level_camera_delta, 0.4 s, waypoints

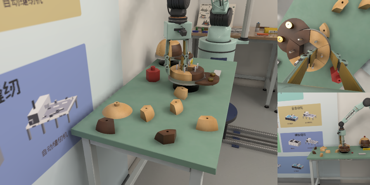R 181 406 1129, 0 100 0, -99 0 -11, 60. Base. Camera 512, -1 43 90, 100 2 0

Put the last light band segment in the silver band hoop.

R500491500500499500507 B500500500
